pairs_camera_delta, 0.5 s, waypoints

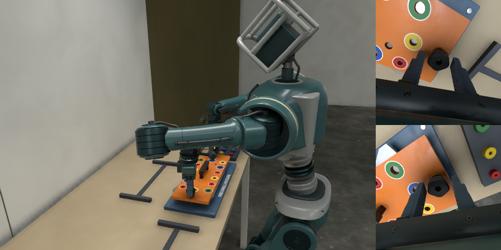R 128 121 1477, 4 94 33, 57 -29 77, 44. L 9 240 1154, 3 94 34, -8 34 -94, 44. Base. Camera 699, -4 -94 -34

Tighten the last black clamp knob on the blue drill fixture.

R: position x=+0 y=-1 z=+0 rotation rx=-2.5 ry=-59.1 rz=-20.8 | L: position x=+0 y=+0 z=+0 rotation rx=-1.9 ry=-59.1 rz=-20.7 | base forward=+0 left=+0 turn_left=+0.0
